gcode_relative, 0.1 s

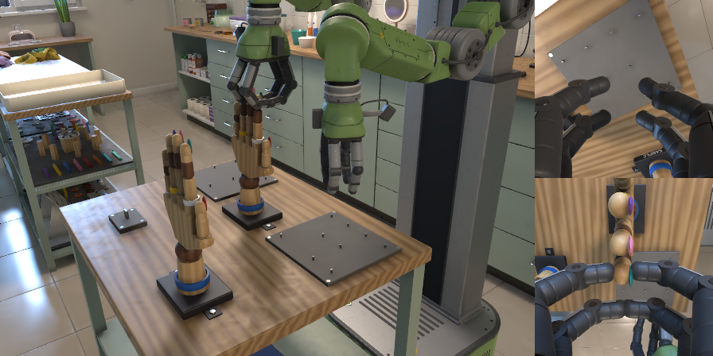R 561 74 1034, 4 -5 -100, -100 -2 -4, 10, tips 19 -14 128, 18 13 130, -18 6 127, -18 -5 127. L 501 223 919, 0 -1 -100, 49 87 0, 26, tips 18 21 147, 18 -21 147, -18 -20 146, -18 20 147. Base. Camera 1010 800 1269, -48 -78 -40, -84 54 -5

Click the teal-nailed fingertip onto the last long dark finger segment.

T1 G91 G1 X0.0 Y0.0 Z0.0 A0.0 B0.0 C0.0 S0.0
T2 G91 G1 X0.0 Y0.0 Z0.0 A0.0 B0.0 C0.0 S26.1
